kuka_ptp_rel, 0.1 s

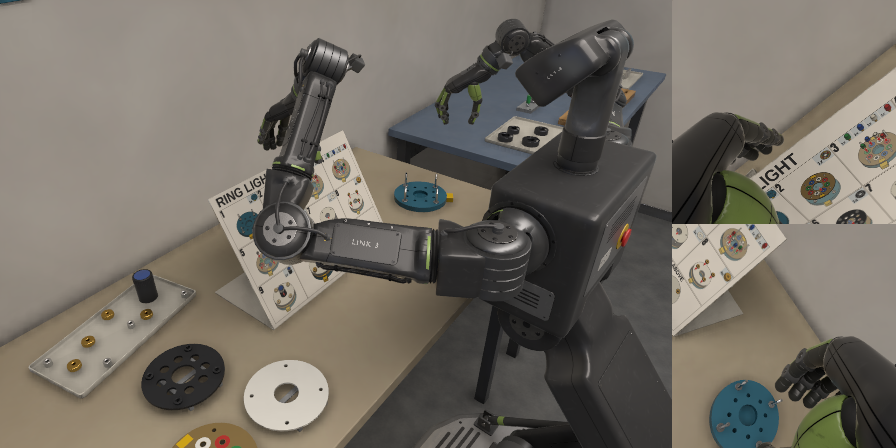R joints 88 73 -51 117 97 -88 16, 404 -278 1116, -2 -1 -100, 87 50 -2, 47, tips 15 16 124, 21 78 125, 4 78 125, -12 78 121, -28 80 109. L joints 90 34 -44 101 62 -116 48, 503 186 1170, 0 0 -100, -100 0 0, 96, tips 15 12 123, 21 -106 124, 4 -106 125, -13 -107 122, -28 -104 102. Torso joints 386. Base. Camera -200 820 1614, 57 -61 -55, -74 -68 -2

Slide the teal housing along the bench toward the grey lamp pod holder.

R: PTP_REL {A1 0.20, A2 -0.49, A3 -0.08, A4 0.05, A5 -0.25, A6 -0.25, A7 0.44}
L: PTP_REL {A1 -0.20, A2 0.36, A3 0.16, A4 -0.02, A5 0.08, A6 0.21, A7 -0.27}
SET_base({forward -9.6, left -24.1, turn_left -2.70})
